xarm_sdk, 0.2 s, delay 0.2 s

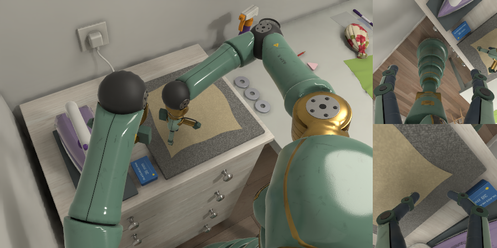R 335 -227 877, 0 -1 -100, 0 100 -1, 33, tips 0 -24 96, 0 20 96. L 357 -17 1108, 0 0 -100, 0 -100 0, 83, tips 0 50 96, 0 -49 97. Camera 216 251 1642, 10 -56 -82, -96 -27 6
right.set_servo_cartesian([334.7, -226.7, 876.7, -179.7, 0.0, 179.8])
right.set_gripper_position(333)
right.move_thumb(0.0, -24.0, 96.1)
right.move_index(0.0, 19.6, 96.2)
left.set_servo_cartesian([357.4, -17.1, 1107.8, -179.9, 0.1, 0.0])
left.set_gripper_position(850)
left.move_thumb(0.0, 49.7, 96.4)
left.move_index(0.0, -49.3, 96.7)

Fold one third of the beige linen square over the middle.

right.set_servo_cartesian([333.1, -228.0, 872.9, -179.6, -0.1, 180.3])
right.set_gripper_position(413)
right.move_thumb(0.0, -25.4, 96.2)
right.move_index(0.0, 25.4, 96.3)
left.set_servo_cartesian([357.6, -17.1, 1107.8, -179.8, 0.1, 0.0])
